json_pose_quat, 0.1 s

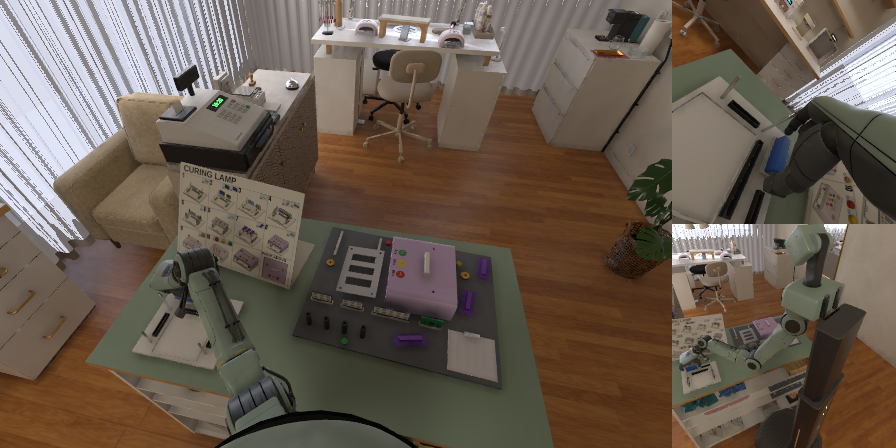R 670 329 54, 22 -5 -97, 40 92 4, 55, tips 19 5 149, 19 107 150, 8 52 89, -14 49 79. Base. Camera 110 -13 851, 69 -11 -72, -16 -99 0
{"arm": {"position": [0.670, 0.329, 0.054], "rotation": [0.115, 0.206, 0.972, -0.002], "gripper": 0.055, "thumb": [0.019, 0.005, 0.149], "index": [0.019, 0.107, 0.150], "middle": [0.008, 0.052, 0.089], "ring": [-0.014, 0.049, 0.079]}, "base": [0.000, 0.000, 0.000]}

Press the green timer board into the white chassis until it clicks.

{"arm": {"position": [0.670, 0.329, 0.059], "thumb": [0.019, 0.004, 0.149], "index": [0.020, 0.107, 0.150], "middle": [0.008, 0.053, 0.089], "ring": [-0.014, 0.049, 0.080]}}
